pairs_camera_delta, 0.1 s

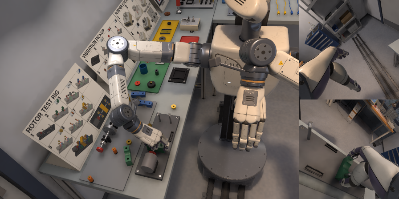R 26 198 1046, 15 69 71, 94 12 -32, 73, tips 15 2 124, 24 89 125, 6 89 125, -10 43 56, -22 41 51. L 257 85 697, 16 67 73, 30 -73 61, 96, tips 15 12 123, 21 -106 124, 4 -106 125, -13 -107 122, -28 -104 102. Base. Camera 948, -16 -67 -73

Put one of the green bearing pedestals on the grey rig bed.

R: position x=+0 y=+0 z=+0 grip=+4 thumb thumb_x=+0 thumb_y=-3 thumb_z=+0 index index_x=+0 index_y=+3 index_z=+0 middle middle_x=+0 middle_y=+3 middle_z=+0 ring ring_x=+0 ring_y=-1 ring_z=+0 little little_x=+0 little_y=+0 little_z=+0 | L: position x=+0 y=+0 z=+0
